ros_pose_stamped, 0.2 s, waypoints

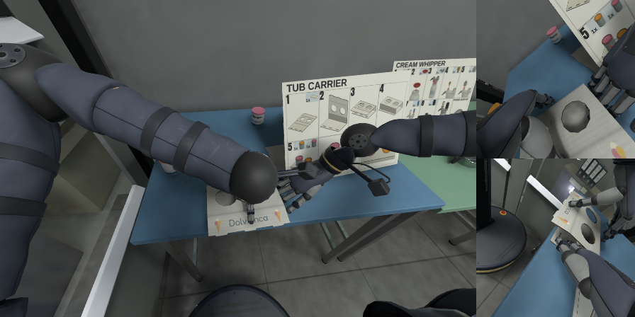R 369 -218 2, 2 -14 -99, -4 99 -14, 31, tips 55 104 74, 27 144 97, 4 156 100, -18 145 97, -40 123 85. L 375 -48 54, -2 0 -100, -100 -7 2, 96, tips 15 30 114, 21 -107 123, 4 -112 123, -13 -112 119, -28 -109 99. Base. Camera 129 -8 439, 70 -6 -71, -9 -100 0
right_pose: {position: {x: 0.3694, y: -0.2182, z: 0.0021}, orientation: {x: -0.023, y: 0.997, z: -0.068, w: 0.009}}
right_gripper: {position: 0.0309}
right_thumb: {thumb_x: 0.0554, thumb_y: 0.1038, thumb_z: 0.0741}
right_index: {index_x: 0.0268, index_y: 0.1439, index_z: 0.0967}
right_middle: {middle_x: 0.0039, middle_y: 0.1556, middle_z: 0.0996}
right_ring: {ring_x: -0.0175, ring_y: 0.1451, ring_z: 0.0972}
right_little: {little_x: -0.0402, little_y: 0.1226, little_z: 0.0853}
left_pose: {position: {x: 0.3748, y: -0.0484, z: 0.0543}, orientation: {x: 0.733, y: -0.681, z: -0.008, w: 0.009}}
left_gripper: {position: 0.0960}
left_thumb: {thumb_x: 0.0146, thumb_y: 0.0300, thumb_z: 0.1143}
left_index: {index_x: 0.0208, index_y: -0.1075, index_z: 0.1234}
left_middle: {middle_x: 0.0038, middle_y: -0.1121, middle_z: 0.1226}
left_ring: {ring_x: -0.0129, ring_y: -0.1121, ring_z: 0.1188}
left_little: {little_x: -0.0279, little_y: -0.1090, little_z: 0.0990}
base: {forward: 0.0000, left: 0.0000, turn_left: 0.000}

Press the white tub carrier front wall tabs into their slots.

right_pose: {position: {x: 0.3702, y: -0.2206, z: -0.0020}, orientation: {x: -0.023, y: 0.995, z: -0.100, w: 0.003}}
right_gripper: {position: 0.0155}
right_thumb: {thumb_x: 0.0558, thumb_y: 0.1031, thumb_z: 0.0750}
right_index: {index_x: 0.0267, index_y: 0.1439, index_z: 0.0968}
right_middle: {middle_x: 0.0039, middle_y: 0.1326, middle_z: 0.1196}
right_ring: {ring_x: -0.0176, ring_y: 0.1453, ring_z: 0.0969}
left_pose: {position: {x: 0.3728, y: -0.0482, z: 0.0403}, orientation: {x: 0.732, y: -0.680, z: -0.033, w: 0.034}}
left_thumb: {thumb_x: 0.0155, thumb_y: 0.0216, thumb_z: 0.1178}
left_index: {index_x: 0.0207, index_y: -0.1018, index_z: 0.1259}
left_middle: {middle_x: 0.0038, middle_y: -0.1091, middle_z: 0.1235}
left_ring: {ring_x: -0.0129, ring_y: -0.1062, ring_z: 0.1218}
left_little: {little_x: -0.0281, little_y: -0.1035, little_z: 0.1025}
